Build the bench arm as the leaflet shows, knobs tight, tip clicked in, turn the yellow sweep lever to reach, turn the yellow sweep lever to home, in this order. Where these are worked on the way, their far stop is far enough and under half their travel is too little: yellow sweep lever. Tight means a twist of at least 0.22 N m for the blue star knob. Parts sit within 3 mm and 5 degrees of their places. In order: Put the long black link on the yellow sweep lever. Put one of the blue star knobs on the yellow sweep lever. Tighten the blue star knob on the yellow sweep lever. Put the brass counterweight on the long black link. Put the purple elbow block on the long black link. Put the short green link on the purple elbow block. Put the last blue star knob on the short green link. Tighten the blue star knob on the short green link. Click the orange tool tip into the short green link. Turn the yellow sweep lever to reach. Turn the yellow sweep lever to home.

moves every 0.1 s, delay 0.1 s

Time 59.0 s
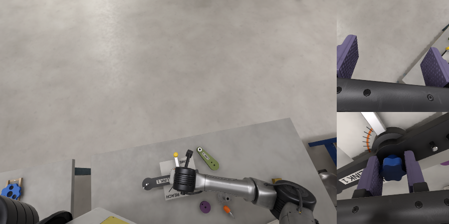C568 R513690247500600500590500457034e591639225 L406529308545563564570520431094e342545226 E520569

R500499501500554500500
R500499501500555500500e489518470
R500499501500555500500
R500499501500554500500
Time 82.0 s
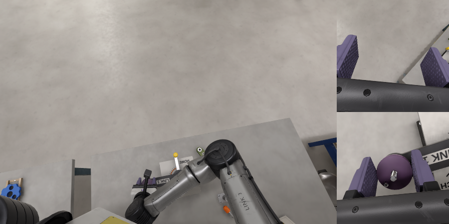C568 R476689243500587550600500501051e543627261 L406529308545563564570520431094e342545226 E520569

hold
hold
R500502499500500500514
R500502500500500500512
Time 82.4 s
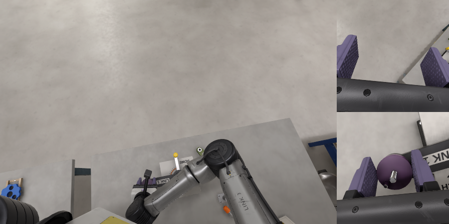C568 R476690243500586550600500501051e543627261 L406529308545562564570520431094e342545226 E520569

hold
hold
hold
hold
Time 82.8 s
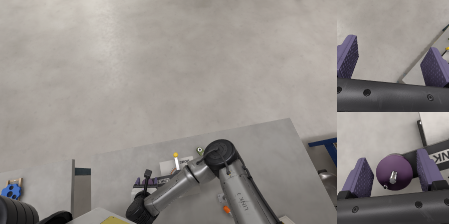C568 R476690243500586550600500501065e543627261 L406529308545563564570520431094e342545226 E520569

hold
hold
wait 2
R499488503
R499474508500500500506
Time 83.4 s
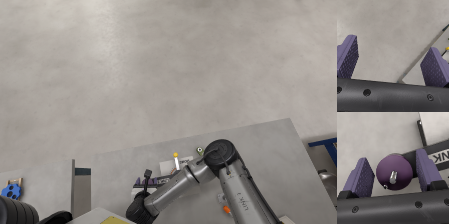C568 R476688244500587550600500501063e543627261 L406529308545563564570520431094e342545226 E520569

R504460516500498500500
R512454521500495500500e519467523
R526456525499491500500e533457526
R538463526499487500500e548451523
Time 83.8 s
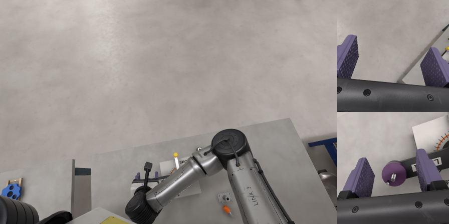C568 R481671251496587549600500508069e551614270 L406529308545562564570520431094e342545226 E520569

R549473526499485500500e561448516
R554482525499484500500e566446506
R557491523499484499500
R558496522499484499500e579463478
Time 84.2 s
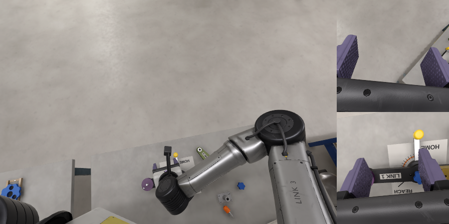C568 R505662263484588545594500533069e578592273 L406529308545562564570520431094e342545226 E520569

R558502520498484500500e585482457
R559508518498484500500e583493443
R557517517499483499500e570501438
R554526515500484499500e554508439
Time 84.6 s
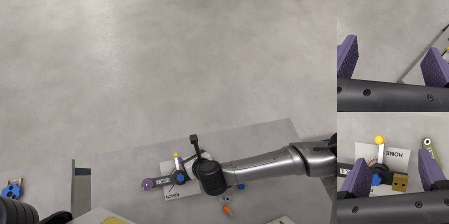C568 R527665269476589539586500552069e610587252 L406529308545562564570520431094e342545226 E520569

R547537511500486500500e537517445
R541545508500489500500e523527452
R532553504500493500500e511537458
R525557501500497500500e502544462
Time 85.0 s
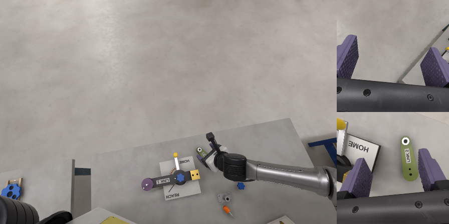C568 R544683273470589535576500565069e621598231 L406529308545562564570520431094e342545226 E520569

R518558498e494546467
R513556497e489543473
R509544497500500499500e488532483
R505531498e491519493
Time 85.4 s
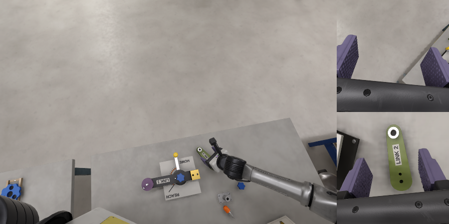C568 R551706272470589534576500565069e618614221 L406529308545563564570520431094e342545226 E520569

R502516500
R500506500
hold
hold
R498513501e493512496
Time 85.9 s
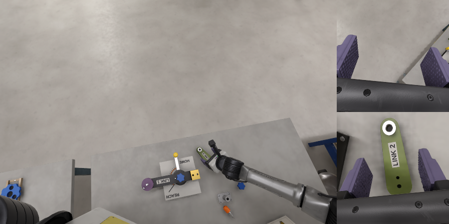C568 R551710272470589534576500565069e616616220 L406529308545563564570520431094e342545226 E520569

R497526502500500500472e487520496
R495529501e485520499
R497522503e487516499
R499513502e492509498
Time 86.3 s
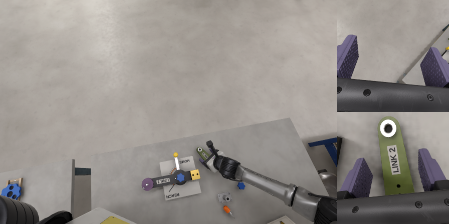C568 R550719273470589534576500566068e611624219 L406529308545563564570520431094e342545226 E520569

Re497504499
hold
R501499500500500500488
hold
